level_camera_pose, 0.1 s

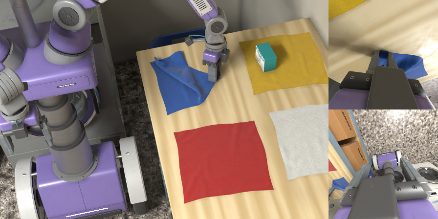R -468 1123 900, 0 100 0, -98 0 -18, 94. L 45 1338 1323, -4 100 -8, -45 -9 -89, 25. Camera 2232, -7 75 66, 100 10 0
R383781475500600500402500482094 L511834581496600492455491411025

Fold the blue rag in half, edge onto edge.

L511833580496600491455490411025
